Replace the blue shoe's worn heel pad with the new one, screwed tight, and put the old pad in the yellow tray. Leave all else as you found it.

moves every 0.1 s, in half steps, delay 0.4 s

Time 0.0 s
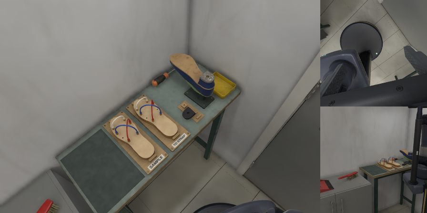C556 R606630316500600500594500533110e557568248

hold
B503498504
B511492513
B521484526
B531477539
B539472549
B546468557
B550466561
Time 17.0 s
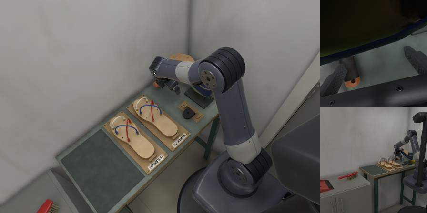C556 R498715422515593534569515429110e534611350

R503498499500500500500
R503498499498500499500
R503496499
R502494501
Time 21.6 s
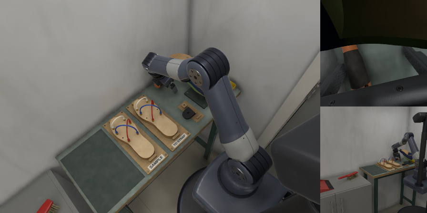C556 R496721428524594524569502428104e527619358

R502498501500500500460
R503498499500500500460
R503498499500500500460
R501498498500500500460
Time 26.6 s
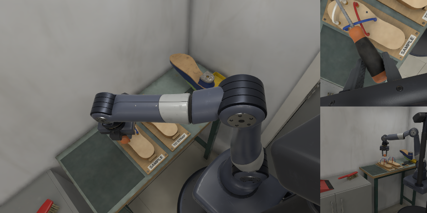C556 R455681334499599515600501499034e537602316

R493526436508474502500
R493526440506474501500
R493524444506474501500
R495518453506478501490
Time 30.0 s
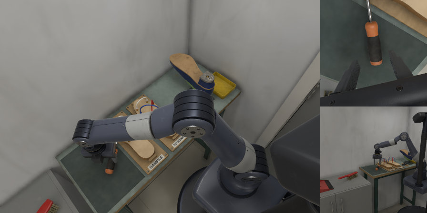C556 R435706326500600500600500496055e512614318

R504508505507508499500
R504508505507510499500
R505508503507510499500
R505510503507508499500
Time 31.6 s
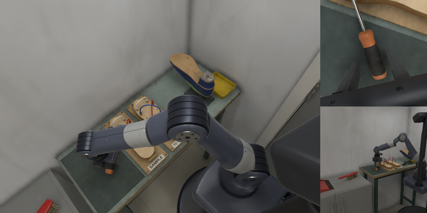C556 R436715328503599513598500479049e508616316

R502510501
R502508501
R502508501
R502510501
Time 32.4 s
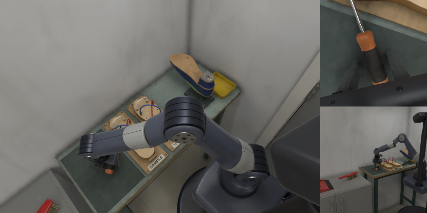C556 R436720328503599513598500479049e507618317

R502500501500500500460
R502500501500500500460
R502498501500500500460
R503498499500500500464
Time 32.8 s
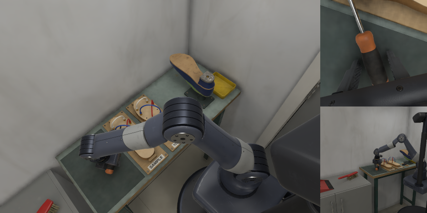C556 R436721328503599513598500479049e506618317

hold
hold
hold
hold
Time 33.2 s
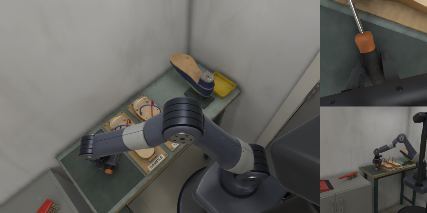C556 R436721328503599513598499479029e506618317

R502494496
R499492488
R495490479
R494490472499500502500
R496490469
R496492469497500501500
R495496466
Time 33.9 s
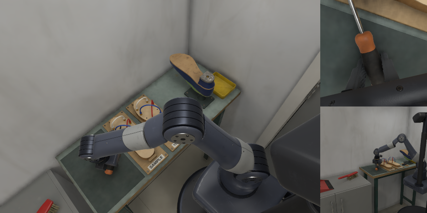C556 R435720327503599513598499479029e506618315

R494498468
R493496465497500501500
R495496466497498501500
R501496471497494501500
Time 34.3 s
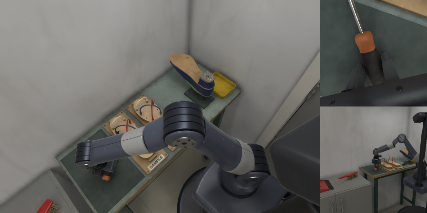C556 R434719320503599512598500479029e506618313

R505496478497488501500
R508496484496484500500
R512498486496480500500
R514498487496476500500
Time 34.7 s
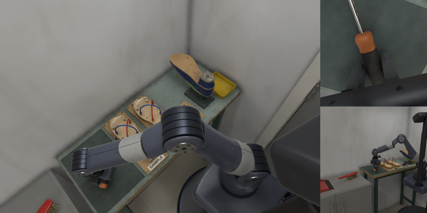C556 R433718312502599510598500480029e506619310

R514498489498474499500
R516498490498476499500
R518498491496476500500
R516496490496474500500
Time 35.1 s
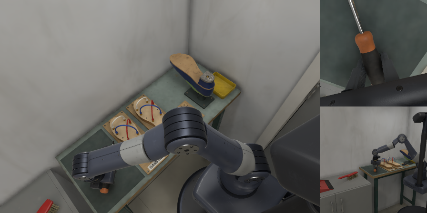C556 R434718308501600508600499494029e507617309

R515496492496474500500
R515496492496474500500
R515498492496476498500
R516498490496476498500
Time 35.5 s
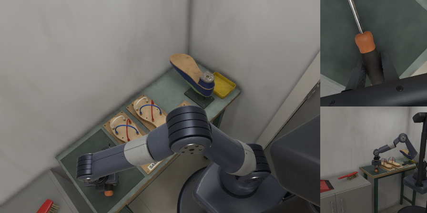C556 R437718306500600505599499513029e510615309

R518498491497476501500
R518500491497474501500
R518502491496474498500
R520502492496474498500
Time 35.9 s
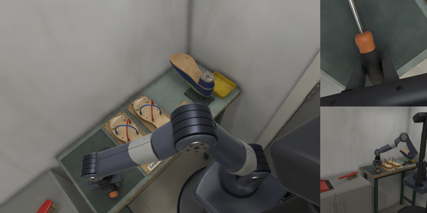C556 R440718304500600502595499532029e512614309

R522502493498476499500
R524502492498476499500
R524502492498476499500
R522500493498480499500
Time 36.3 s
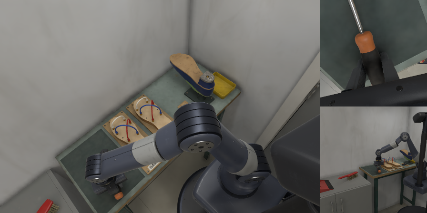C556 R444718302501600500588500548029e514613309

R516500495498486499500
R510498498498492499500
R504498500
hold
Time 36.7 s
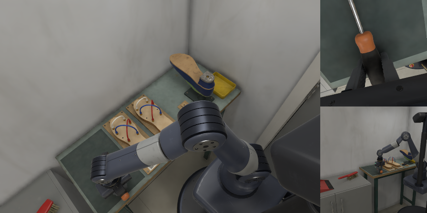C556 R449719300502600498576500565029e517611308

hold
hold
hold
hold
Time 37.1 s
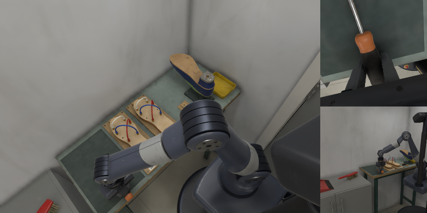C556 R450719300502600498572500569029e517611308

R501498503
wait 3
R502500501
hold
R502502501
R503504499
R503504499
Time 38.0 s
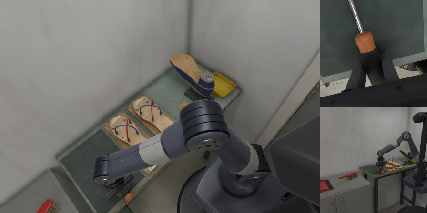C556 R450720300502600498572500569029e517611309

R502502501
R502502501
R502504501
R502504501
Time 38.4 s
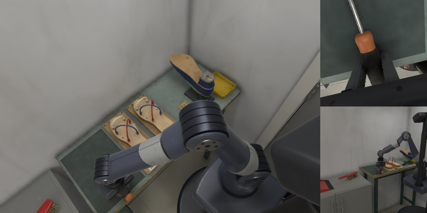C556 R450721300502600498572500569029e517611308

R503504499
R503504499
R502498501
hold
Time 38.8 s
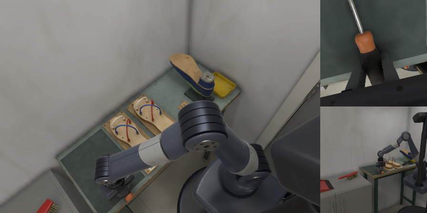C556 R450722300502600498572500569029e516611308

hold
hold
hold
hold
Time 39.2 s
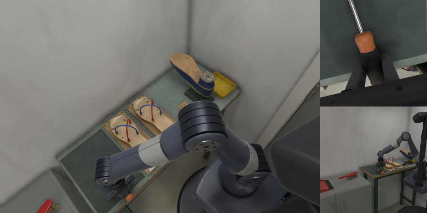C556 R450722300502600498572500569029e516611308

R503498499500500500521
hold
hold
hold
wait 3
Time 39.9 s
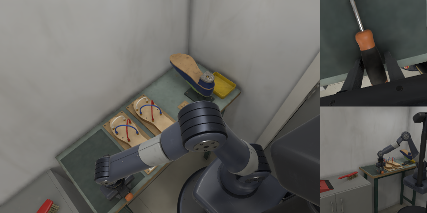C556 R450722300502600498572500569048e516611308

hold
R501498503506500505500
R500494504511500513500
R500490504518500518500
R498490504523500521500
R499492502525500522500
R498492504524500524500
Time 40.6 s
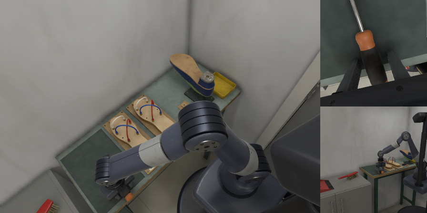C556 R450721300500600501572500569050e518610308

R497492505526500524500
R497494505526500524500
R499496506524500524500
R500496504524500524500
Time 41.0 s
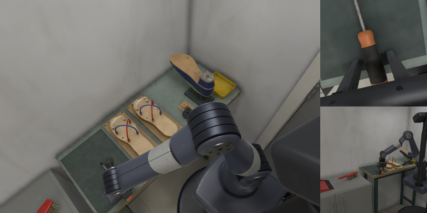C556 R450720301484597517573500569050e523608304

R500496504525500522500
R498496504527500523500
R498496504526500524500
R500494504524500524500
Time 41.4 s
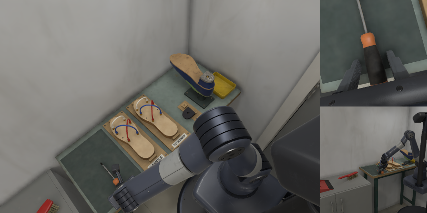C556 R449719302467588534572500569050e525607300

R500494504518500518500
R501496503513500514500
R501496503507500508500
hold
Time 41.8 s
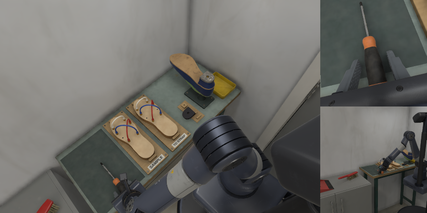C556 R448718302453573550572500569050e524609294

hold
R502500501
R502500501502500501500
R500500500504502505500
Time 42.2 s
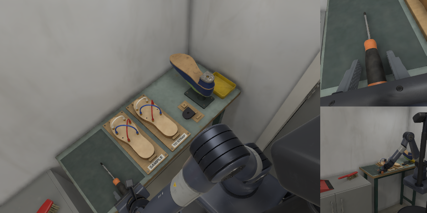C556 R448717303447564555572500569050e523610292

R499500502508502506500
R498500504512500511500
R501500503515500514500
R499500502518500518500
R500498500518500518500
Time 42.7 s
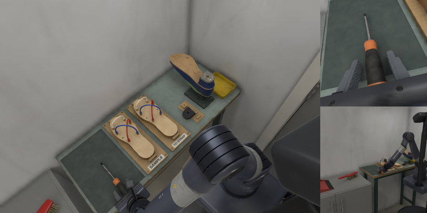C556 R448718303446562557573500568050e522611291

R500500500517500515500
R501500503517500515500
R501500503519502516500
R502500501519502516500
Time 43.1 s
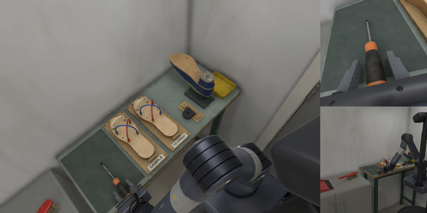C556 R448718303440548564573500569050e517616285

R502500501519500516500
R502500501518500518500
R502500501518500518500
R502500501517500515500
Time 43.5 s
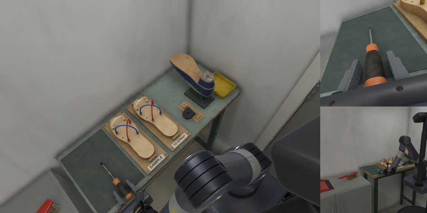C556 R448718303436534569573500568050e513620281

R500500500514502512500
R500498500511502510500
hold
hold
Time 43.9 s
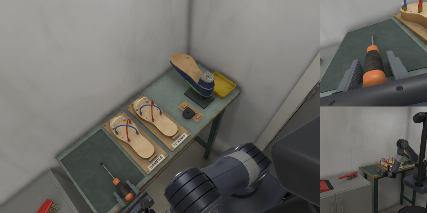C556 R448718303433515572573500568050e508628275

hold
R501500503500500500460
R501500503500500500460
R502500501500500500460
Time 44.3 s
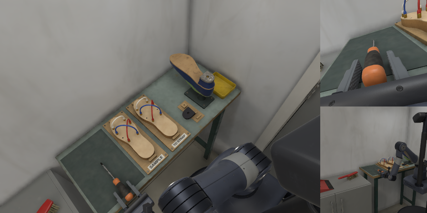C556 R448718303433505574574500567050e505633272

R502500501500500500464
hold
hold
hold
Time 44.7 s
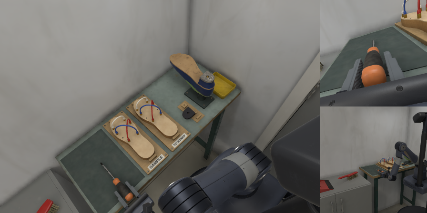C556 R448718303433505574574500567031e505633272

hold
R502484501498500499500
R502470501496500498500
R504454500494500495500
R506446501489500490500
R505444503485498486500
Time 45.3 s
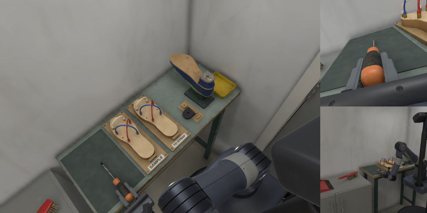C556 R448717303433506574574500567029e505632272

R504444505480498483500
R507444504479500480500
R507444504477500479500
R506446505477498479500
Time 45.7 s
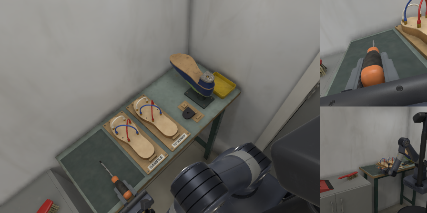C556 R448706303433516572573500568029e516619280

R510444507477498479500
R518444514477500479500
R524446519477500479500
R528448528479500480500
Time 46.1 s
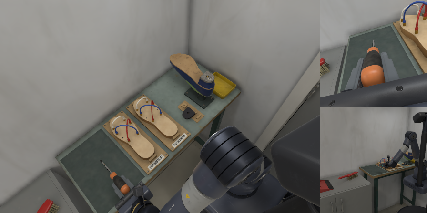C556 R449696303436536568573500568029e528609290

R530450533479500480500
R531448536479500480500
R533446537479500480500
R533448537479500480500
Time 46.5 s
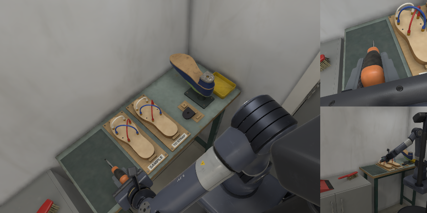C556 R454683307445559558573500569029e548599305

R533446537477500479500
R531448532479500480500
R531448532481500481500
R534456535482500482500
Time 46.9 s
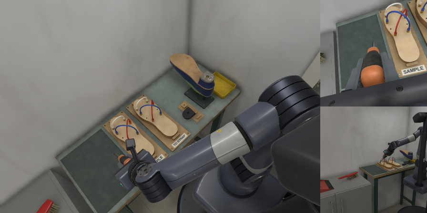C556 R461672315455576547572501569029e563598313

R537464542486500484500
R542468546489500487500
R546472551491500491500
R546476551493500492500
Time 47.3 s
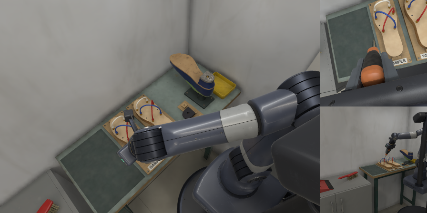C556 R467662321466587535572501569029e569598314

R543478551493502492500
R545476552493502492500
R550474552493500492500
R550476551493500492500
